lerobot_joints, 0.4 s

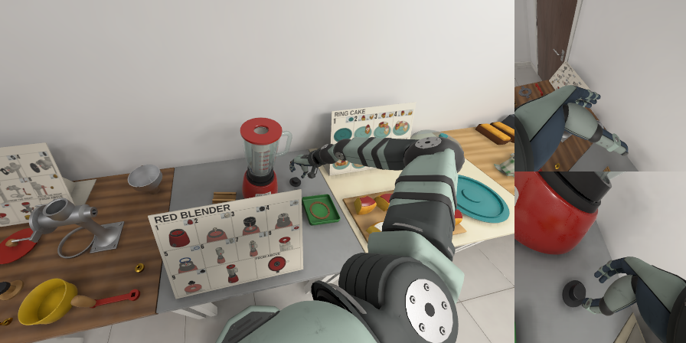R joints 114 69 30 85 15 -8 -82, 517 -457 78, 1 0 -100, 97 23 0, 40, tips 12 13 104, 20 66 105, 5 66 105, -8 34 56. L joints 168 47 67 80 74 -23 30, 493 263 693, 55 -77 -33, -70 -64 32, 81, tips 13 10 103, 18 -89 104, 3 -89 105, -11 -90 102. Torso joints 798. Base. Head -28 49. Camera 124 -38 708, 58 -31 -75, -48 -88 0
{"right_j1.pos": 114.0, "right_j2.pos": 69.0, "right_j3.pos": 29.8, "right_j4.pos": 84.6, "right_j5.pos": 15.3, "right_j6.pos": -8.1, "right_j7.pos": -81.8, "right_grip.pos": 50, "right_thumb_x.pos": 12.2, "right_thumb_y.pos": 12.9, "right_thumb_z.pos": 104.2, "right_index_x.pos": 20.3, "right_index_y.pos": 65.8, "right_index_z.pos": 105.1, "right_middle_x.pos": 5.4, "right_middle_y.pos": 65.6, "right_middle_z.pos": 104.8, "right_ring_x.pos": -8.3, "right_ring_y.pos": 33.6, "right_ring_z.pos": 55.9, "left_j1.pos": 167.7, "left_j2.pos": 47.4, "left_j3.pos": 67.5, "left_j4.pos": 79.9, "left_j5.pos": 73.6, "left_j6.pos": -23.2, "left_j7.pos": 30.4, "left_grip.pos": 100, "left_thumb_x.pos": 12.6, "left_thumb_y.pos": 10.3, "left_thumb_z.pos": 103.3, "left_index_x.pos": 17.7, "left_index_y.pos": -89.0, "left_index_z.pos": 104.3, "left_middle_x.pos": 3.4, "left_middle_y.pos": -89.5, "left_middle_z.pos": 105.3, "left_ring_x.pos": -10.6, "left_ring_y.pos": -90.1, "left_ring_z.pos": 102.1, "t1.pos": 797.9, "forward.pos": 0.0, "left.pos": 0.0, "turn_left.pos": 0.0, "pan.pos": -28.5, "tilt.pos": 48.6}

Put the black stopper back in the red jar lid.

{"right_j1.pos": 112.7, "right_j2.pos": 68.2, "right_j3.pos": 30.0, "right_j4.pos": 84.2, "right_j5.pos": 14.4, "right_j6.pos": -7.9, "right_j7.pos": -81.2, "right_grip.pos": 50, "right_thumb_x.pos": 12.2, "right_thumb_y.pos": 12.7, "right_thumb_z.pos": 104.3, "right_index_x.pos": 20.3, "right_index_y.pos": 65.9, "right_index_z.pos": 105.1, "right_middle_x.pos": 5.2, "right_middle_y.pos": 66.2, "right_middle_z.pos": 104.6, "right_ring_x.pos": -8.3, "right_ring_y.pos": 33.6, "right_ring_z.pos": 56.1, "left_j1.pos": 167.7, "left_j2.pos": 47.5, "left_j3.pos": 67.5, "left_j4.pos": 79.9, "left_j5.pos": 73.6, "left_j6.pos": -23.2, "left_j7.pos": 30.3, "left_grip.pos": 100, "left_thumb_x.pos": 12.6, "left_thumb_y.pos": 10.3, "left_thumb_z.pos": 103.3, "left_index_x.pos": 17.7, "left_index_y.pos": -89.0, "left_index_z.pos": 104.3, "left_middle_x.pos": 3.4, "left_middle_y.pos": -89.5, "left_middle_z.pos": 105.3, "left_ring_x.pos": -10.6, "left_ring_y.pos": -90.1, "left_ring_z.pos": 102.1, "t1.pos": 797.9, "forward.pos": -0.1, "left.pos": 0.1, "turn_left.pos": 0.0, "pan.pos": -28.4, "tilt.pos": 48.6}
